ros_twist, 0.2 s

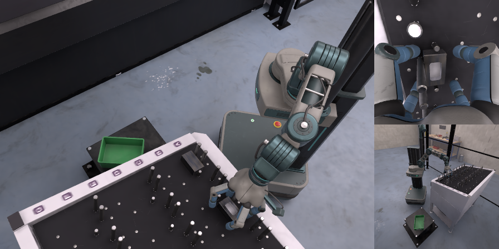R 258 649 953, 28 28 -92, 96 -4 28, 88, tips 0 -54 158, 53 0 157, 0 53 157, -53 0 157. Camera 381 966 1866, 4 -54 -84, -99 -16 5

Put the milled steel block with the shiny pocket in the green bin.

twist: {linear: {x: 0.000, y: 0.000, z: 0.000}, angular: {x: 0.00, y: 0.00, z: 0.00}}
gripper: {position: 0.087}
thumb: {thumb_x: 0.000, thumb_y: 0.014, thumb_z: 0.004}
index: {index_x: -0.013, index_y: 0.000, index_z: 0.000}
middle: {middle_x: 0.000, middle_y: -0.013, middle_z: 0.000}
ring: {ring_x: 0.013, ring_y: 0.000, ring_z: 0.000}
